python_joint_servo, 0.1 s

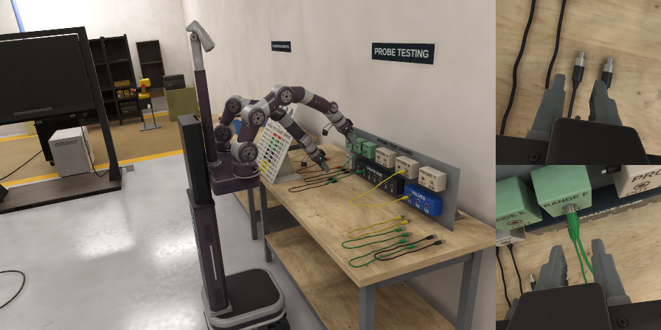R joints -6 22 30 68 -13 28 21, 641 -157 270, 55 -5 -84, -10 -100 0, 28. L joints -26 27 61 52 -59 18 82, 571 9 77, 54 3 -84, 4 -100 -1, 28. Torso joints 741. Base. Camera -333 -1707 867, 24 90 -35, 95 -29 -10
right.servo_j([-0.097, 0.388, 0.516, 1.183, -0.224, 0.491, 0.362])
right.gripper.move(0.028)
left.servo_j([-0.447, 0.477, 1.073, 0.911, -1.036, 0.308, 1.432])
left.gripper.move(0.028)
torso.move(0.741)
base.move(0.000, 0.000, 0.000)

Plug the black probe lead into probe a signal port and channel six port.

left.servo_j([-0.453, 0.471, 1.133, 0.872, -1.076, 0.303, 1.480])
